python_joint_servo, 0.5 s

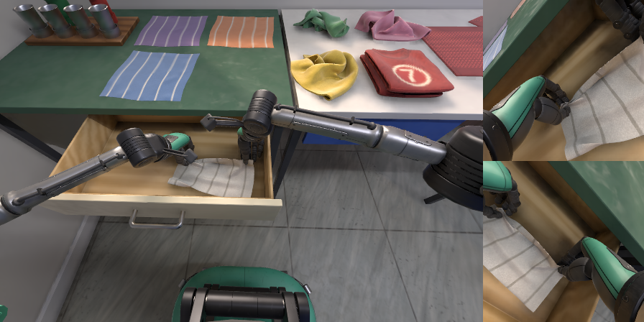R joints 81 26 -84 99 52 -78 67, 494 8 679, -34 0 -94, 93 14 -34, 0, tips 14 43 124, 19 51 126, 4 46 125, -13 47 122, -28 49 110. L joints 42 58 -53 117 30 -59 48, 505 192 647, -3 0 -100, -98 17 3, 7, tips 16 -38 123, 21 -59 124, 4 -61 125, -13 -57 121, -28 -58 110. Torso joints 134. Base. Camera 198 3 1152, 52 3 -85, 4 -100 -1
right.servo_j([1.407, 0.457, -1.474, 1.728, 0.905, -1.366, 1.163])
right.gripper.move(0.000)
right.move_thumb(0.014, 0.043, 0.124)
right.move_index(0.019, 0.051, 0.126)
right.move_middle(0.004, 0.046, 0.125)
right.move_ring(-0.013, 0.047, 0.122)
right.move_little(-0.028, 0.049, 0.110)
left.servo_j([0.739, 1.020, -0.918, 2.046, 0.519, -1.025, 0.839])
left.gripper.move(0.007)
left.move_thumb(0.016, -0.038, 0.123)
left.move_index(0.021, -0.059, 0.124)
left.move_middle(0.004, -0.061, 0.125)
left.move_ring(-0.013, -0.057, 0.121)
left.move_little(-0.028, -0.058, 0.110)
torso.move(0.134)
base.move(0.000, 0.000, 0.000)

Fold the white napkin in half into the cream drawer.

right.move_thumb(0.018, 0.066, 0.114)
right.move_index(0.020, 0.037, 0.120)
right.move_middle(0.005, 0.040, 0.122)
left.servo_j([0.738, 1.023, -0.917, 2.051, 0.520, -1.027, 0.840])
left.gripper.move(0.000)
left.move_thumb(0.018, -0.058, 0.116)
left.move_index(0.021, -0.046, 0.121)
left.move_middle(0.004, -0.053, 0.123)
left.move_ring(-0.013, -0.053, 0.121)
left.move_little(-0.028, -0.055, 0.110)
